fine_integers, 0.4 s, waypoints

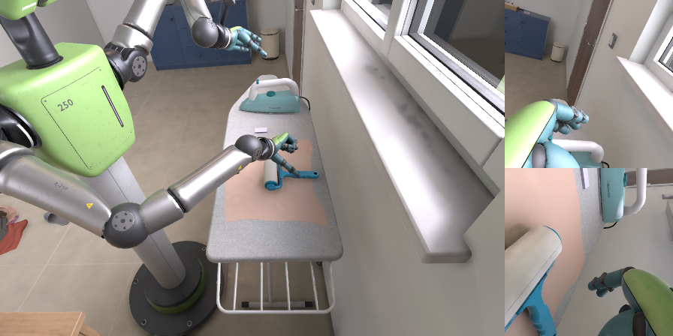R 606 232 963, 68 27 -69, -36 93 0, 96, tips 15 -12 123, 23 106 124, 6 106 125, -10 40 66, -21 39 60. L 415 461 1223, 69 45 -57, 52 -85 -3, 96, tips 15 12 123, 21 -106 124, 4 -106 125, -13 -107 122, -28 -104 102. Camera 770 -387 1547, -33 64 -69, 92 38 -8
60557,23194,96319,-4278,22943,1887,9600,1509,-1228,12299,2325,10555,12428,589,10614,12531,-974,4047,6627,-2106,3905,5993,41478,46096,122349,-24710,-6784,-12751,9600,1501,1196,12309,2112,-10563,12425,395,-10617,12531,-1257,-10692,12153,-2815,-10438,10222

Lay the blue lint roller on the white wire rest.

60919,23440,93358,-4289,22903,1886,7733,1514,184,12423,2370,9005,12546,587,9300,12530,-978,4060,6618,-2046,3835,6048,41488,46094,122354,-24708,-6785,-12754,9600,1501,1195,12310,2112,-10562,12425,395,-10616,12531,-1257,-10692,12153,-2815,-10437,10222
